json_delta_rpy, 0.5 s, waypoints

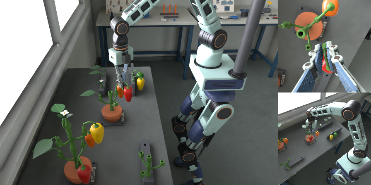R 498 168 228, -1 -1 -100, -82 -57 1, 11. Base. Camera 473 1094 821, -5 -82 -58, -100 6 0

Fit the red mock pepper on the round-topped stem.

{"arm": {"position": {"x": 36.7, "y": 43.7, "z": -24.0}, "rotation": {"roll": 0.5, "pitch": 0.2, "yaw": -4.9}, "grip": 0.00}, "base": {"forward": -0.5, "left": 0.4, "turn_left": -0.1}}
